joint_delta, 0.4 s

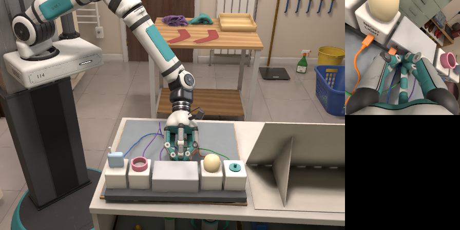R joints -25 54 88 104 -47 57, 735 119 919, 56 -53 -64, -80 -55 -24, 8, tips 0 -11 144, 8 -3 143, 3 8 143, -6 17 145, -13 -10 144. Torso joints 732. Base. Camera 1299 -415 1560, -63 56 -53, 67 75 0

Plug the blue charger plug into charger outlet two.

R500509497475488520492t500505498i492502495m497493496r503487494l509510494 B500500500
